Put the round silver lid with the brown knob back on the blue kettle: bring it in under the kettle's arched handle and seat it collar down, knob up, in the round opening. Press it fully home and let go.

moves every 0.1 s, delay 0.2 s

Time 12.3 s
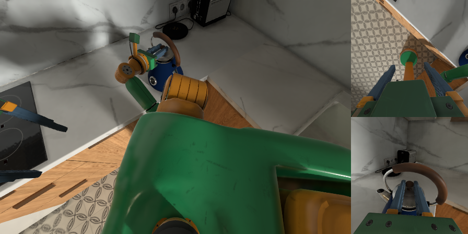C566 R489584374548521585587500451022e492597292 L437561262500600501519499598080e445518213

R501505499
R501506499
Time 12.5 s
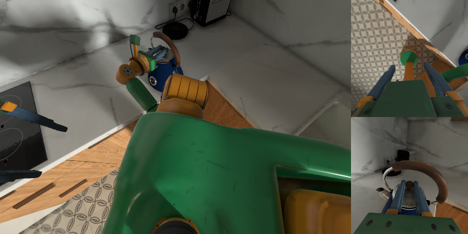C566 R489585374548521585587500451022e493597291 L437561262500600501519499598080e445518213

R501508499
R501510499
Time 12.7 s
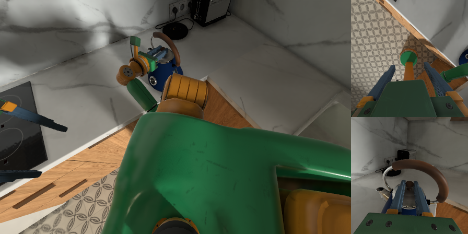C566 R489585375548520586587501451022e493597292 L437561262500600501519499598080e445518214

hold
hold
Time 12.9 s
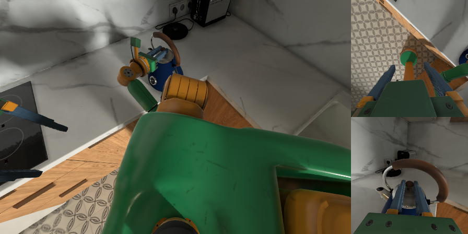C566 R489586375548518586587501451022e493597292 L437561262500600501519499598080e445518215

R501507499
R501504499
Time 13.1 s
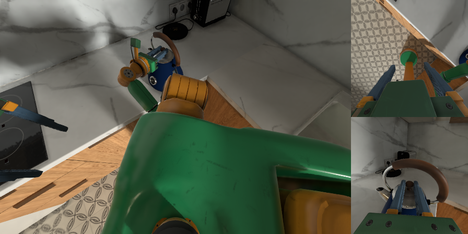C566 R489586375548518586587501451022e493597292 L437561262500600501519499598080e445518215

R501503499
hold
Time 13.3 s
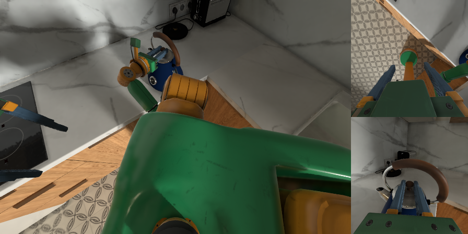C566 R488586375548519586587501451022e493597292 L437561262500600501519499598080e445518214

R501503499
hold
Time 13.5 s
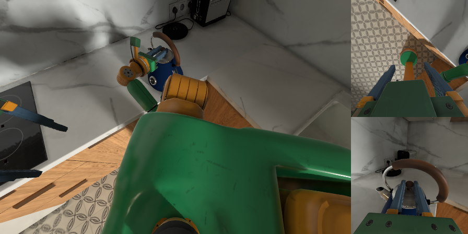C566 R489586374548520586587501451022e493597291 L437561262500600501519499598080e445518214

R501503499498500500516
R501502499
R501499499
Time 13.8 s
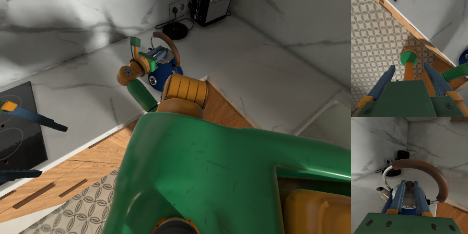C566 R489586374548520586587500451026e493597291 L437561262500600501519499598080e445518214

R501497498
R500497496
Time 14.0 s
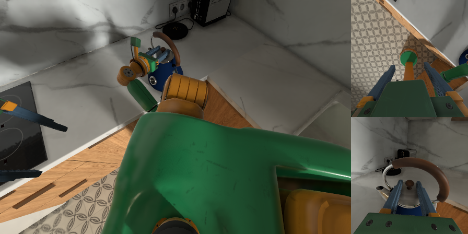C566 R489586374548521585587500451038e493597291 L437561262500600501519499598080e445518213

R497497491
R493497485
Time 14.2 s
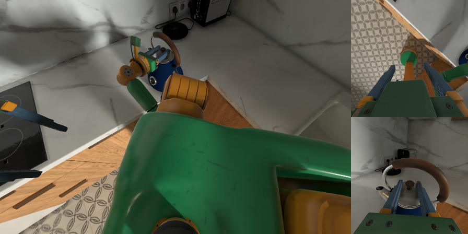C566 R489586374548521585587500451038e493597291 L437561262500600501519499598080e445518213

R488496477e495500491
R485495470
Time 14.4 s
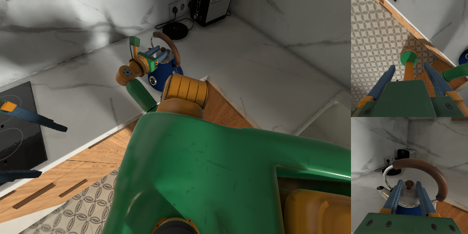C566 R488585372548521585587500451038e492597289 L437561262500600501519499598080e445518213

R484493467
R483492467
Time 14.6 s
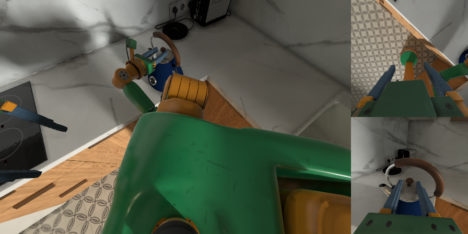C566 R485584367547521585587500452038e490597286 L437561262500600501519499598080e445518213

R485492470
R487493474
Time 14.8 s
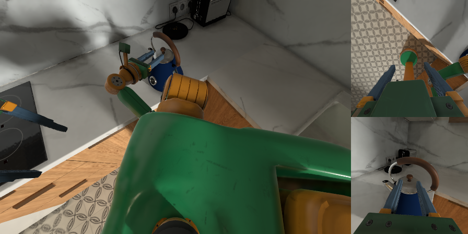C566 R481583360547521586588500452038e488596283 L437561262500600501519499598080e445518213

R490494480
R493496485
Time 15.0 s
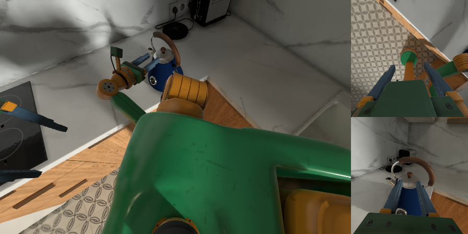C566 R478581354547521586588500452038e486595280 L437561262500600501519499598080e445518214

R497498492
hold
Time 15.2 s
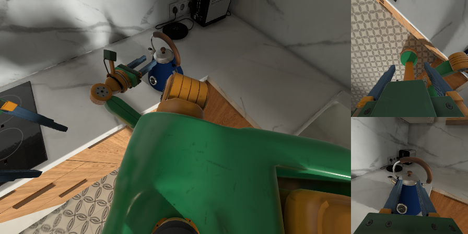C566 R475580350547521585587500452038e485595278 L437561262500600501519499598080e445518214

hold
hold
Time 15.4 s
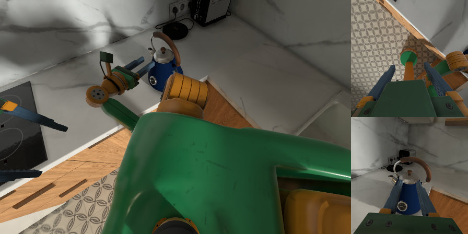C566 R475580349548521585587500451038e485595278 L437561262500600501519499598080e445518214

hold
hold
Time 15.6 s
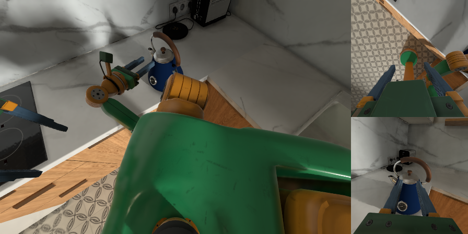C566 R475580349548521585587500451038e485595278 L437561262500600501519499598080e445518214

hold
hold
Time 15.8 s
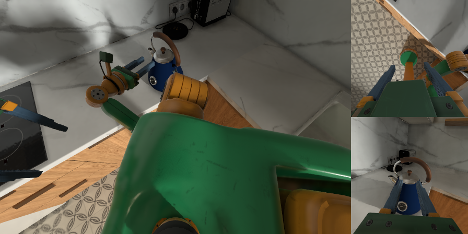C566 R475580349548521585587500451038e485595278 L437561262500600501519499598080e445518214

hold
hold
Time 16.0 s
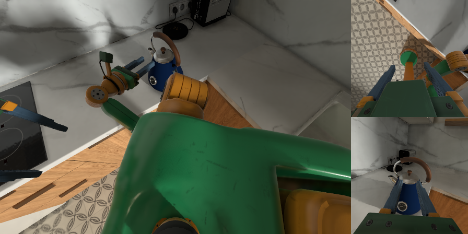C566 R475580349548521585587500451038e485595278 L437561262500600501519499598080e445518214

hold
hold
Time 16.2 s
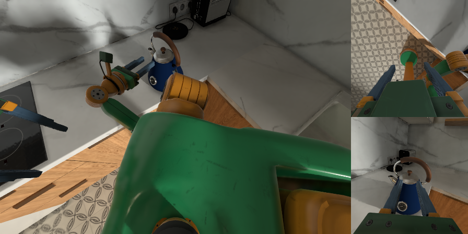C566 R475580349548521585587500451038e485595278 L437561262500600501519499598080e445518214

done
